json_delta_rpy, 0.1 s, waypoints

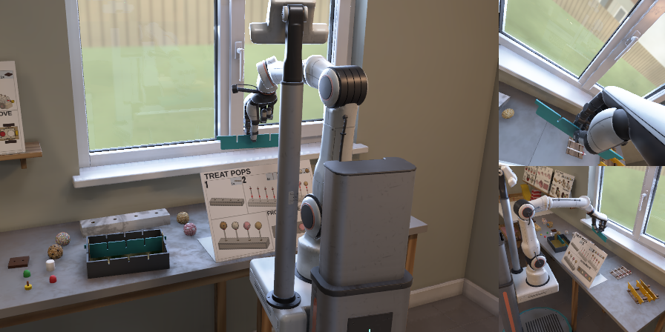R 586 73 357, 9 -1 -100, 100 -5 9, 0, tips 22 56 176, 34 74 178, 9 75 178, -15 61 79, -31 60 72. Base. Camera -1197 548 832, 92 -24 -30, -25 -97 2

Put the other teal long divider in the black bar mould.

{"arm": {"position": {"x": -19.2, "y": 77.7, "z": -0.2}, "rotation": {"roll": 0.4, "pitch": 0.4, "yaw": 0.3}, "thumb": {"thumb_x": 2.0, "thumb_y": 16.3, "thumb_z": -5.7}, "index": {"index_x": -2.1, "index_y": -7.8, "index_z": -3.0}, "middle": {"middle_x": -0.8, "middle_y": -7.7, "middle_z": -4.0}, "ring": {"ring_x": -0.3, "ring_y": 0.5, "ring_z": -0.4}, "little": {"little_x": 1.1, "little_y": -1.0, "little_z": 0.6}}, "base": {"forward": 0.8, "left": -0.7, "turn_left": 0.0}}
